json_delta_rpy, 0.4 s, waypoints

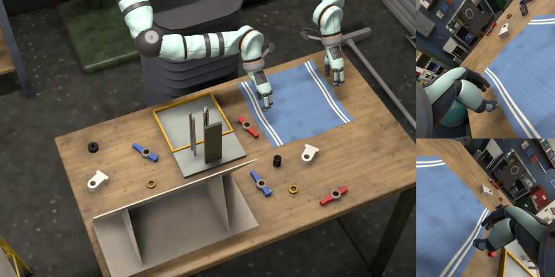R 484 54 54, 0 0 -100, 100 -2 0, 32, tips 13 17 104, 18 61 105, 4 62 105. L 486 292 59, 0 0 -100, -100 2 0, 32, tips 13 -17 104, 18 -62 105, 4 -61 105. Base. Camera 1611 -590 1549, -56 23 -79, 39 92 -1

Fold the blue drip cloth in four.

{"right": {"position": {"x": -0.5, "y": -5.1, "z": -13.7}, "rotation": {"roll": 0.0, "pitch": -0.4, "yaw": 0.5}, "thumb": {"thumb_x": 0.1, "thumb_y": -0.2, "thumb_z": 0.0}, "index": {"index_x": 0.0, "index_y": 0.6, "index_z": 0.1}, "middle": {"middle_x": 0.0, "middle_y": 0.4, "middle_z": 0.1}}, "left": {"position": {"x": -0.3, "y": -4.0, "z": -16.0}, "rotation": {"roll": 0.0, "pitch": -1.0, "yaw": 0.5}, "thumb": {"thumb_x": 0.1, "thumb_y": 0.3, "thumb_z": 0.0}, "index": {"index_x": 0.0, "index_y": -0.2, "index_z": 0.0}, "middle": {"middle_x": 0.0, "middle_y": -0.4, "middle_z": 0.1}}, "base": {"forward": -0.2, "left": 0.2, "turn_left": 0.0}}
